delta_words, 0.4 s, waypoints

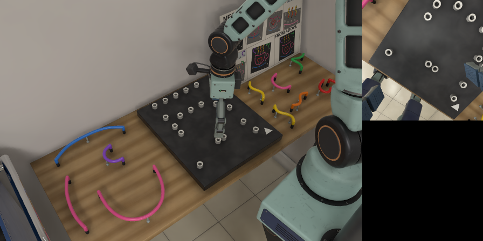R 105 766 696, 0 100 0, 2 0 100, 138. Base. Camera 1695, 0 75 67, 100 0 0

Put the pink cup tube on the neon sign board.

R left 31 down 10 near 34 ccw 6 close 10 B500500500
